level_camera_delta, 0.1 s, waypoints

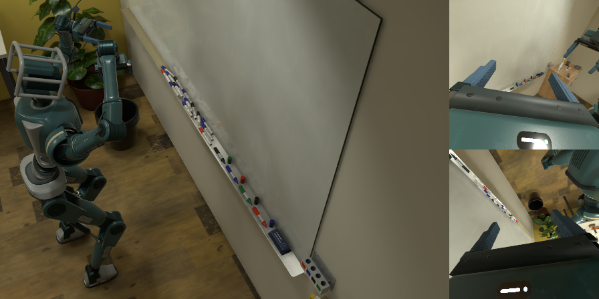R -418 1146 1521, -5 90 43, -97 6 -23, 110. L -519 1129 1797, 95 7 -29, -29 3 -95, 110. Base. Camera 2519, 2 72 69, 100 -2 0

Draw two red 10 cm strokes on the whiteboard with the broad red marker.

L500500500 B528450494
